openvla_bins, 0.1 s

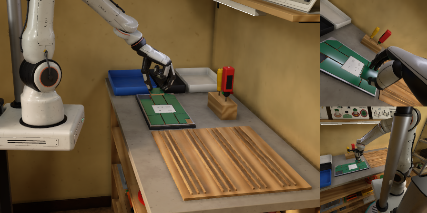R -14 -87 1944, -2 95 33, 99 -3 16, 33, tips 20 39 177, 34 91 178, 9 96 178, -14 60 80, -31 60 72. Base. Camera 726, 3 -94 -34

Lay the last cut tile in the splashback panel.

123 123 151 128 128 128 35 128 128 128 128 128 128 128 128 128 128 128 128 128 128 128 128 128 128
